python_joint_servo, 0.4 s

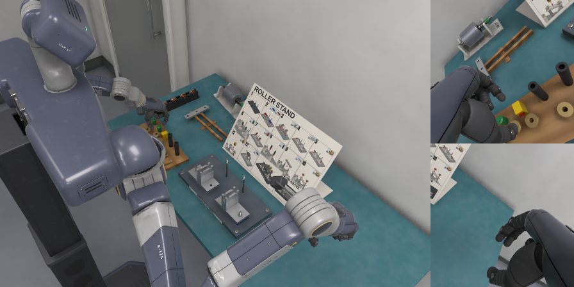R joints 102 75 -57 96 84 -87 -12, 363 -519 367, 0 0 -100, 100 0 0, 41, tips 15 19 124, 23 74 126, 6 75 125, -10 40 66, -22 39 60. L joints 95 67 -123 114 30 -41 39, 389 291 103, 0 0 -100, -99 11 0, 24, tips 16 -19 124, 15 -72 125, 6 -44 74, -10 -40 66, -21 -39 59. Torso joints 735. Base. Camera -109 -733 1130, 42 56 -71, 79 -61 0
right.servo_j([1.779, 1.309, -1.000, 1.669, 1.473, -1.522, -0.217])
right.gripper.move(0.041)
right.move_thumb(0.015, 0.019, 0.124)
right.move_index(0.023, 0.074, 0.126)
right.move_middle(0.006, 0.075, 0.125)
right.move_ring(-0.010, 0.040, 0.066)
right.move_little(-0.022, 0.039, 0.060)
left.servo_j([1.657, 1.164, -2.150, 1.997, 0.523, -0.714, 0.683])
left.gripper.move(0.024)
left.move_thumb(0.016, -0.019, 0.124)
left.move_index(0.015, -0.072, 0.125)
left.move_middle(0.006, -0.044, 0.074)
left.move_ring(-0.010, -0.040, 0.066)
left.move_little(-0.021, -0.039, 0.059)
torso.move(0.735)
base.move(0.000, 0.000, 0.000)

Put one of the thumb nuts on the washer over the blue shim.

right.servo_j([1.778, 1.308, -1.001, 1.670, 1.472, -1.520, -0.216])
right.gripper.move(0.040)
right.move_thumb(0.015, 0.019, 0.125)
right.move_index(0.024, 0.075, 0.126)
right.move_little(-0.021, 0.039, 0.060)
left.servo_j([1.689, 1.171, -2.203, 1.889, 0.533, -0.588, 0.648])
left.gripper.move(0.022)
left.move_thumb(0.016, -0.021, 0.124)
left.move_index(0.015, -0.073, 0.125)
left.move_middle(0.007, -0.044, 0.074)
left.move_little(-0.021, -0.039, 0.060)
torso.move(0.736)
